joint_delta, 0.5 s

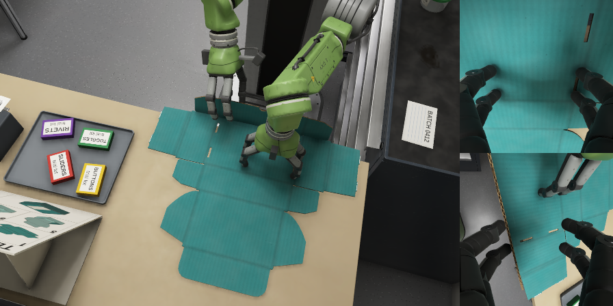R joints -18 -39 60 95 35 -102 54, 460 -59 84, 47 21 -86, 88 -12 46, 70, tips 18 -46 147, 18 40 147, -18 40 147, -18 -43 147. L joints -16 4 48 50 46 -128 -28, 538 69 17, 1 0 -100, -1 100 0, 101, tips 18 58 147, 18 -59 146, -18 -58 146, -18 58 146. Torso joints 708. Base. Camera 965 71 841, -45 -11 -88, -27 96 2

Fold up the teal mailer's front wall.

R528594475406505536459492t500505500i500500500m500501500r500502500 L501500486501492513484498t500499500i500502501m500500500r500498501 B500500500
